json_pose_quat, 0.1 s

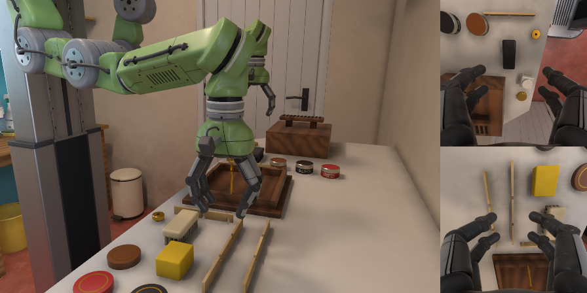R 591 -286 100, 0 0 -100, -100 -6 0, 48, tips 19 -33 147, 18 31 147, -18 31 147, -18 -31 147. L 479 300 174, 0 0 -100, -100 -6 0, 87, tips 18 52 147, 18 -51 147, -18 -51 147, -18 50 147. Base. Camera 763 -740 333, -36 90 -26, 93 37 0
{"right": {"position": [0.591, -0.286, 0.100], "rotation": [0.001, -0.727, 0.687, -0.002], "gripper": 0.048, "thumb": [0.019, -0.033, 0.147], "index": [0.018, 0.031, 0.147], "middle": [-0.018, 0.031, 0.147], "ring": [-0.018, -0.031, 0.147]}, "left": {"position": [0.479, 0.300, 0.174], "rotation": [0.000, 0.727, -0.686, -0.001], "gripper": 0.087, "thumb": [0.018, 0.052, 0.147], "index": [0.018, -0.051, 0.147], "middle": [-0.018, -0.051, 0.147], "ring": [-0.018, 0.050, 0.147]}, "base": [0.000, 0.000, 0.000]}

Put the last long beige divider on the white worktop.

{"right": {"position": [0.577, -0.288, 0.136], "rotation": [-0.001, -0.727, 0.687, 0.000], "gripper": 0.080, "thumb": [0.019, -0.050, 0.147], "index": [0.018, 0.049, 0.147], "middle": [-0.018, 0.050, 0.147], "ring": [-0.018, -0.049, 0.147]}, "left": {"rotation": [-0.001, 0.727, -0.686, 0.000], "gripper": 0.118, "thumb": [0.018, 0.069, 0.147], "index": [0.018, -0.069, 0.147], "middle": [-0.018, -0.069, 0.147], "ring": [-0.018, 0.068, 0.147]}}
